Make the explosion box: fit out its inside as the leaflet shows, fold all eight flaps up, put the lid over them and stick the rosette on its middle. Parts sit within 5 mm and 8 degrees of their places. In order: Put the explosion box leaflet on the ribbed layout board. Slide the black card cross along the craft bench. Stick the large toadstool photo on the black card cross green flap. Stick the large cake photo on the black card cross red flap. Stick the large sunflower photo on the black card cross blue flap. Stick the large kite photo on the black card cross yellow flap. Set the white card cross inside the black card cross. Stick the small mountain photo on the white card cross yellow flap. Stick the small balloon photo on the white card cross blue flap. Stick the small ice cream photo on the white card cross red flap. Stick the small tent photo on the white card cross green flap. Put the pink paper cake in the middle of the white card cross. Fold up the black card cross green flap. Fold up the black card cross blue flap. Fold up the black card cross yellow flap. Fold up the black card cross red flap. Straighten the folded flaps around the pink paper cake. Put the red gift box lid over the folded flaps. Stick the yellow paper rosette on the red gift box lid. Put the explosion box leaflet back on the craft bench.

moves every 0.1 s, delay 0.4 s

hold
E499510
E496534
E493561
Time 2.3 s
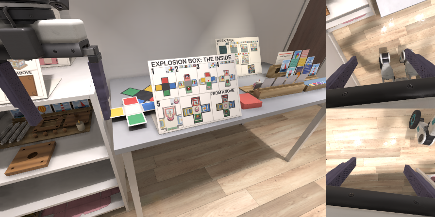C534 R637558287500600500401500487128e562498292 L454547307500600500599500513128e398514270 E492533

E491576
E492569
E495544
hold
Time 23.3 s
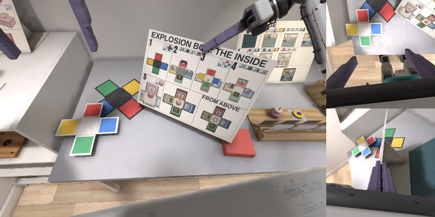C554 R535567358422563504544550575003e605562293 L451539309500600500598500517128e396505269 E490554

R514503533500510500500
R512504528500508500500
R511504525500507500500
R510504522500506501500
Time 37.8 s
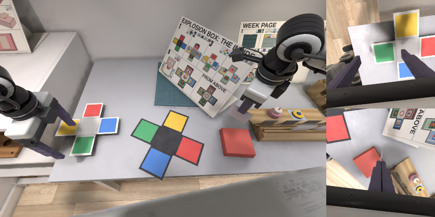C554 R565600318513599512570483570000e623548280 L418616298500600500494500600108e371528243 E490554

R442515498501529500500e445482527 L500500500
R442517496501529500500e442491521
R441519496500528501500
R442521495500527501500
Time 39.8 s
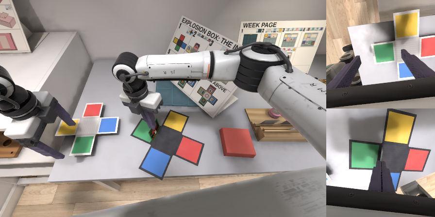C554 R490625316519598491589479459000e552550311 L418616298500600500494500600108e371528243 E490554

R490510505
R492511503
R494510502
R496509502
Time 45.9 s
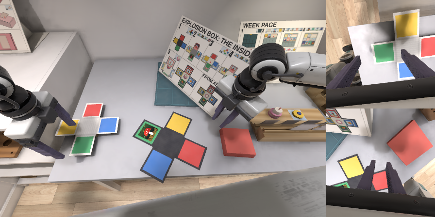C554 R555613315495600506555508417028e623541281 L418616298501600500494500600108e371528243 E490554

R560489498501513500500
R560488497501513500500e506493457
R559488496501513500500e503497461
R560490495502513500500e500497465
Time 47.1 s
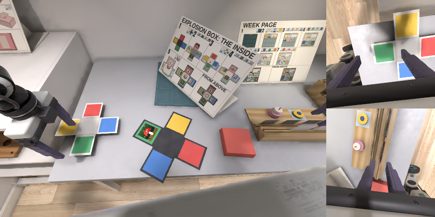C554 R630601310498599514503514401028e638531226 L418616298501600500494500600108e371528243 E490554

hold
hold
R499508501
R498516501
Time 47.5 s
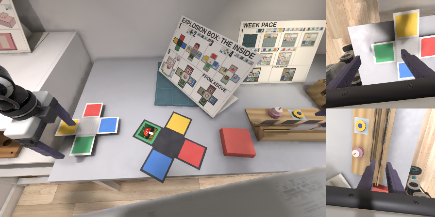C554 R633603311499599515501515401028e638531225 L418616298500600500494500600108e371528243 E490554

R498520502
R499518502
R500514502
R500510502
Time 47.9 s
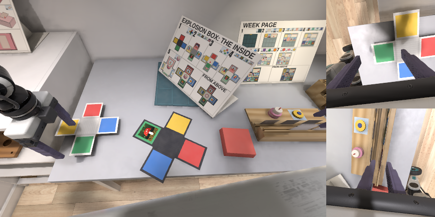C554 R633605311499599515501515401028e638531226 L418616298500600500494500600108e371528243 E490554

hold
R500501500
hold
R500500500500500500472
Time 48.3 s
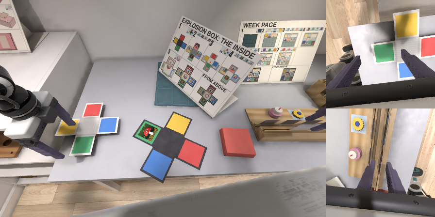C554 R632612312499599515501515401028e638531228 L418616298500600500494500600108e371528243 E490554

hold
hold
hold
hold
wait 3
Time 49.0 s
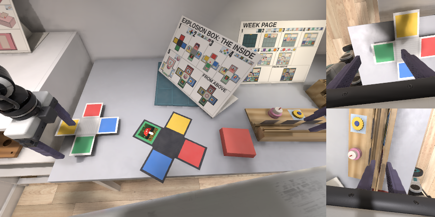C554 R632613312499599515501515401028e638531228 L418616298500600500494500600108e371528243 E490554

hold
hold
R500493499
R499485498e500504495
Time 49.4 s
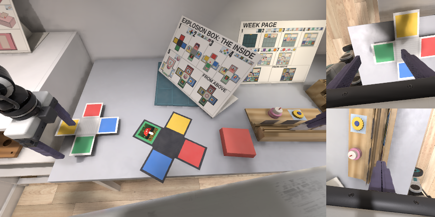C554 R632613312499599515501515401000e639531228 L418616298500600500494500600108e371528243 E490554

R492478503500498500500
R483475510500494500500
R467480520500489500500
R453488528500486500500
R445496528500485500500
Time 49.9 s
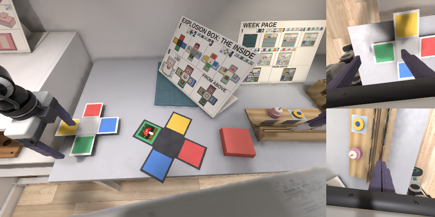C554 R632610311499599515501515401000e638532227 L418616298500600500494500600108e371528243 E490554

R442499524501484500500
R440502519501484501500
R439503514501484501500
R438504509501484501500
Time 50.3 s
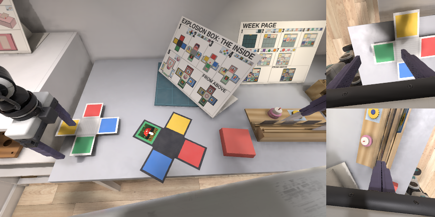C554 R619602319497599515515515402000e639533236 L418616298500600500494500600108e371528243 E490554

R439505505501484501500
R439507500501485501500
R438508495501485501500
R439509488501484501500e484504533
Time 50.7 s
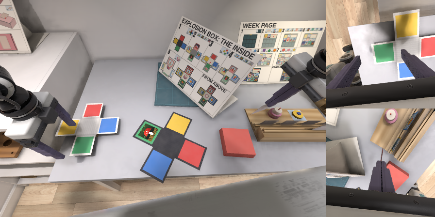C554 R593603328494599515538516409000e637535254 L418616298500600500494500600108e371528243 E490554

R440510482501484501500
R442511478501484501500
R444514475500484502500
R446516472500485502500
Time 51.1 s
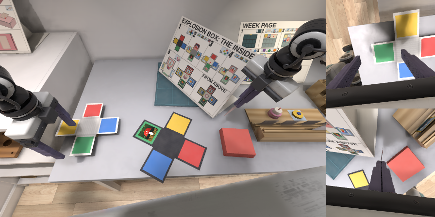C554 R566606328490599514558517420000e630538270 L418616298500600500494500600108e371528243 E490554

R450518469501485501500
R458521469501486501500e472512524
R467523472500488502500
R479522481500491501500
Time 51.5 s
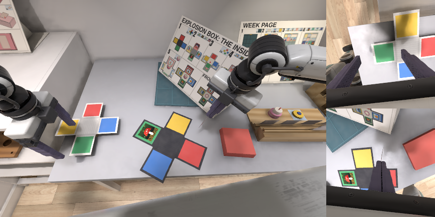C554 R540610319485598512576519437000e621541285 L418616298500600500494500600108e371528243 E490554

R489519490500494501500
R496511497
hold
hold
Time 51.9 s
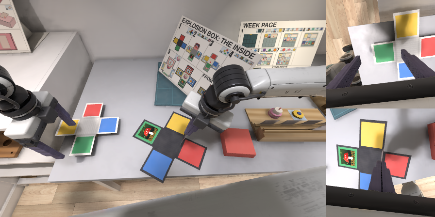C554 R522619306482598509587520454000e609547295 L418616298500600500494500600108e371528243 E490554

R500500500
R500501499
R501502496500501500500
R503504493500503500500
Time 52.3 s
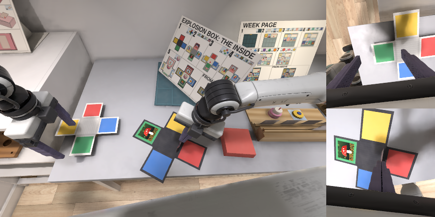C554 R519625303481598508589521459000e606550296 L418616298500600500494500600108e371528243 E490554

R508504492500503500500
R513504492
R516505491
R517506491
R515508492
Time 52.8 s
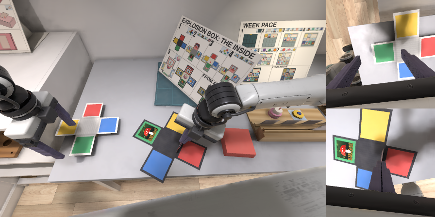C554 R519626301481598509588521457000e607551296 L418616298500600500494500600108e371528243 E490554

R512509494
R510510496
R509510497
R507510497
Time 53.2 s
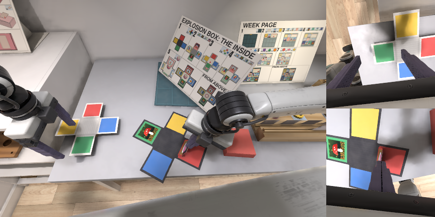C554 R526628298481598509587521456000e613551291 L418616298501600500494500600108e371528243 E490554

R505509498
R502508499
R500503500
hold
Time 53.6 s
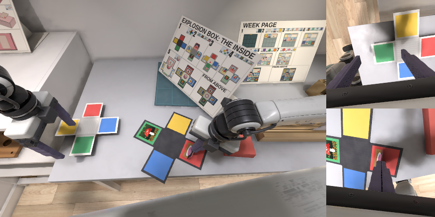C554 R530632296481598509587521456000e617552286 L418616298500600500494500600108e371528243 E490554

hold
R500501500
R500502500
R501504499
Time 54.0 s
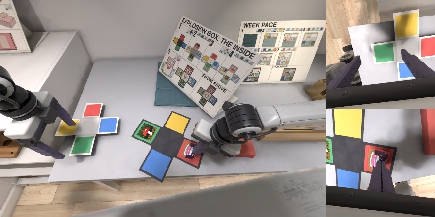C554 R532634295481598509587521456000e618552285 L418616298500600500494500600108e371528243 E490554

R501506499
R501507499
R501508499
R501508500
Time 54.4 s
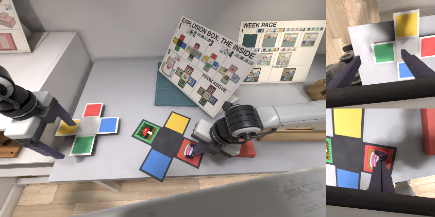C554 R532635295481598509587521456000e618553285 L418616298500600500494500600108e371528243 E490554

R500507500
hold
R500505500499500499530
R500504500497500495500e489501512
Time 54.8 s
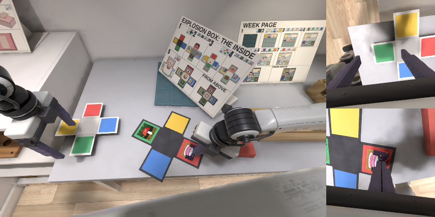C554 R532638295481598509587521456000e618554285 L418616298500600500494500600108e371528243 E490554

R500501501496500491500e481501520
R500500501495500490500
R500497500496500492525
R500498500498500495500
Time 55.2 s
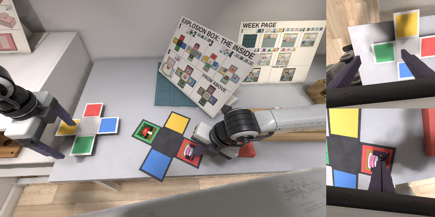C554 R532638295481598509587521456000e618554285 L418616298500600500494500600108e371528243 E490554

R500499500
hold
R500500500
R497502502499500499500
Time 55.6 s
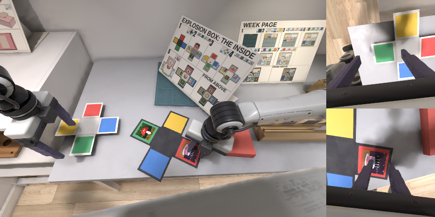C554 R532638295494600502589507455050e610554292 L418616298500600500494500600108e371528243 E490554

R494504503498500497497
R492505503498500497507
R493505503499500498500
R496506502
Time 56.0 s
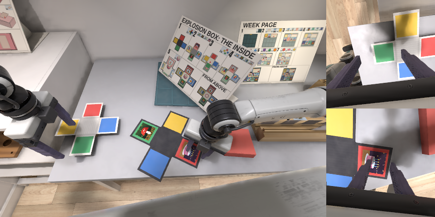C554 R532638295495600502589505455050e609555293 L418616298500600500494500600108e371528243 E490554

R499507501500500499500
R500506500
R499504500
hold
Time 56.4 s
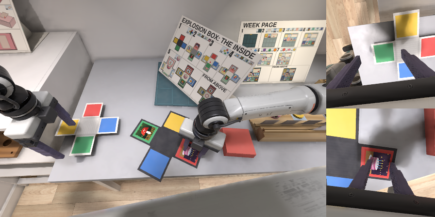C554 R529640296499600499589500455047e603556297 L418616298500600500494500600108e371528243 E490554

hold
R500497499
R503489501500498500482
R515479511500491500500
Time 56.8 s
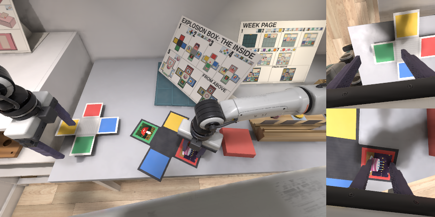C554 R529641297500600500589500455046e602557297 L418616298500600500494500600108e371528243 E490554

R530473521499483499500e524472490
R543473527499477498500
R551477530499474498500
R556480529500473498500
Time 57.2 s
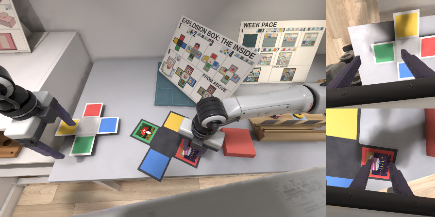C554 R530638297500600500591500458047e603556297 L418616298500600500494500600108e371528243 E490554

R559481527500472498500
R560482524500472497500
R561482523501472497500
R561482519501472497500
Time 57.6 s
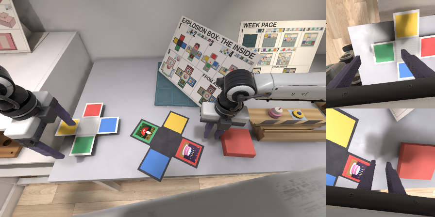C554 R549627309502600499600498491028e616545289 L418616298501600500494500600108e371528243 E490554

R561482515501472497500
R561482513501472498500
R562483509501472498500
R562484505501472498500
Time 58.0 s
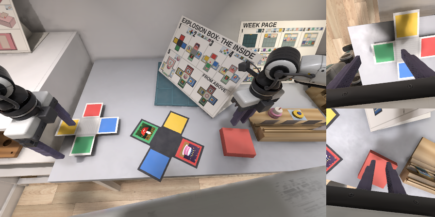C554 R576619319505600502594495532028e629539273 L418616298501600500494500600108e371528243 E490554

R561484501502473498500
R562483497502473498500
R563484492502472498500e505501467 Le500500501
R561486485502472498500
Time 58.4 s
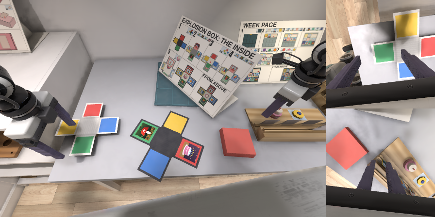C554 R603611324506600506573492568028e636536258 L418616298501600500494500600108e371528243 E490554

R558488479502473498500
R551491475501475499500
R543495476501478499500
R530503482501484499500
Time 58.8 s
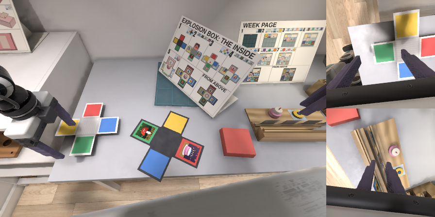C554 R630604322504599511540488591028e639534242 L418616298501600500494500600108e371528243 E490554

R517509488501490499500
R507508495500495499500
hold
hold
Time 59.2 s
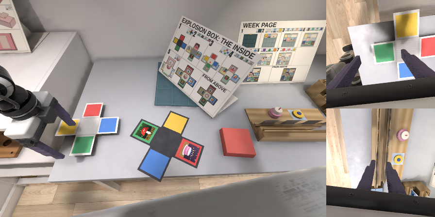C554 R651601312501599514506485599028e639535229 L418616298501600500494500600108e371528243 E490554

hold
R500507501e500503501
R500515502e500504502 Le500502500
R500519502500501500500
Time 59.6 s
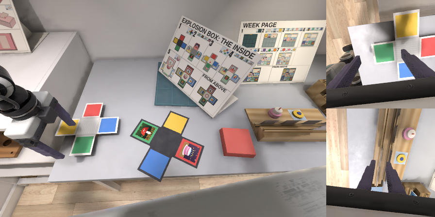C554 R654604310500599515500485599028e638535227 L418616298500600500494500600108e371528243 E490554

R501518502
R501514501
R500509501
hold
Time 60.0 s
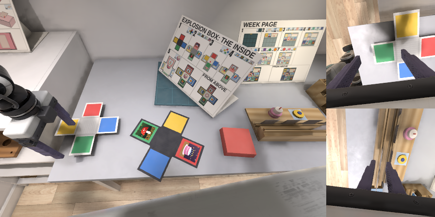C554 R654607311500599515500485599028e638535227 L418615298500600500494500600108e371528243 E490554

R500501500
hold
R500500500500500500472
hold
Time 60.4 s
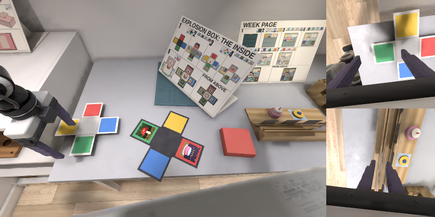C554 R654613311501599515501485599028e639535228 L418615298500600500494500600108e371528243 E490554

hold
hold
hold
hold
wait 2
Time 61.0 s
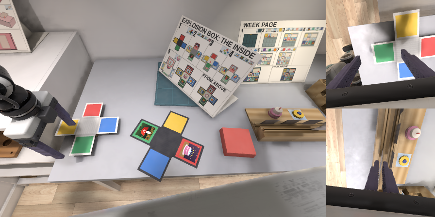C554 R654613311501599515501485599000e639535229 L418615298500600500494500600108e371528243 E490554

R501493500
R499485500
R489479503500501500500
R477477509500502500500
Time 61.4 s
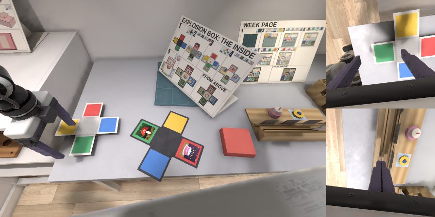C554 R654613311501599515500485599000e639535229 L418615298500600500494500600108e371528243 E490554

R460484518500503500500
R446493524501505500500
R438499524501505500500
R436501521501505500500
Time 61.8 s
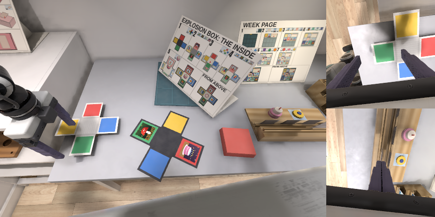C554 R651606312501599515502485599000e638535228 L418615298500600500494500600108e371528243 E490554

R436502517501505501500
R436504512501505501500
R435505508500505501500
R434505505501505501500
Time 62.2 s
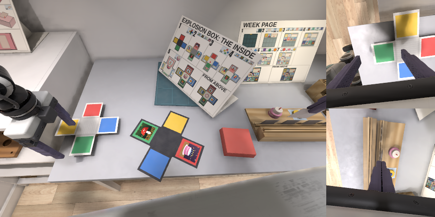C554 R627603321502599516508484598000e639534235 L418615298500600500494500600108e371528243 E490554

R434505501501505500500e490502541
R435504498501505500500e486499546
R436505496501506501500e481499547
R437507493501506501500
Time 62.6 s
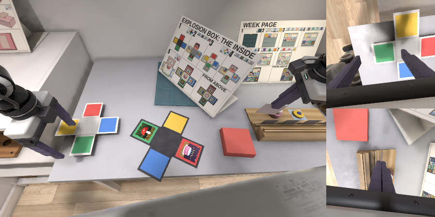C554 R599605326503599516516483597000e637534250 L418615298500600500494500600108e371528243 E490554

R436508489500505501500
R435508487500505501500
R436510484501505500500e455505550
R438511482501505500500
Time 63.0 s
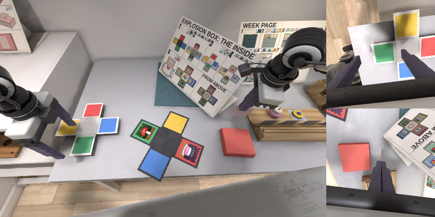C554 R570608325505598518524482595000e631535269 L418616298500600500494500600108e371528243 E490554

R439511479501505501500
R440511475500505501500
R440511473500505500500
R441512472501505500500e433511524
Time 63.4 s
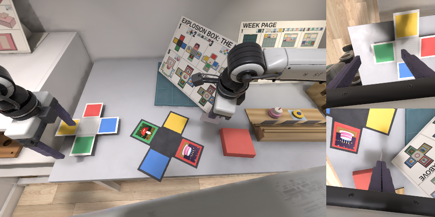C554 R542612319507598518530480593000e614538292 L418616298500600500494500600108e371528243 E490554

R448512472501505501500e438512514
R459511474500504501500e450514506
R472512480500503501500e466511502
R483514488e479509500
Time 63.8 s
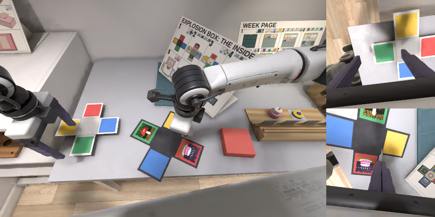C554 R516617308509598518537480590000e588543307 L418616298500600500494500600108e371528243 E490554

R492508495e491506499
hold
R500500500
hold
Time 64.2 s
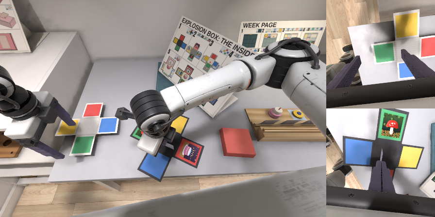C554 R500622298510598519543479588000e565548311 L418616298500600500494500600108e371528243 E490554

R499501499
R497503496
R495505493
R494505490
